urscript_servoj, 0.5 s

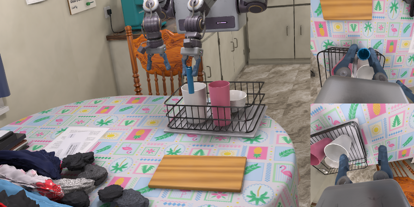R joints 144 -6 18 108 8 -36 14, 384 -119 270, 0 0 -100, 0 -100 0, 72. L joints 133 -5 32 92 26 -17 0, 488 58 281, 40 -6 -91, -15 -99 0, 22. Torso joints 627. Base. Camera 1800 576 718, -83 -43 -36, -41 90 -14
servoj([2.5121, -0.1009, 0.3176, 1.8811, 0.1325, -0.6277, 0.2381]) # right
rq_move(0) # right
servoj([2.3175, -0.0925, 0.5551, 1.6019, 0.4572, -0.2973, -0.0044]) # left
rq_move(178) # left
set_torso([0.627])
set_base([0.000, 0.000, 0.0000])

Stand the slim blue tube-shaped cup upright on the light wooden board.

servoj([2.5134, -0.1006, 0.3185, 1.8857, 0.1325, -0.6258, 0.2391]) # right
servoj([2.3191, -0.0916, 0.5565, 1.6073, 0.4575, -0.2955, -0.0025]) # left
rq_move(255) # left
set_base([0.119, 0.033, -0.0016])
